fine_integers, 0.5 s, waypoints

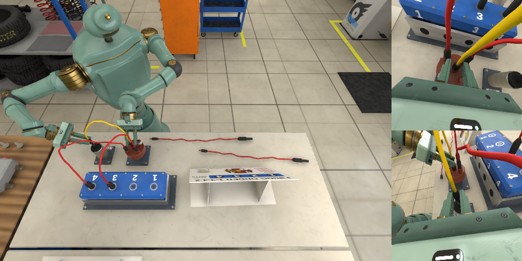R 350 -376 187, 61 61 -51, 71 -70 1, 15. L 485 -232 147, 50 -50 -70, -70 -71 0, 27. Base. Camera 1018 -320 957, -37 38 -84, 71 71 1
35048,-37635,18655,-22488,-9468,-12901,1510,48481,-23174,14717,24572,-10128,10227,2723,0,0,0

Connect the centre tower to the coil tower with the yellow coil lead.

35014,-37593,17372,-22561,-9460,-12843,0,48476,-23168,14715,24572,-10127,10228,2723,-15,4,0
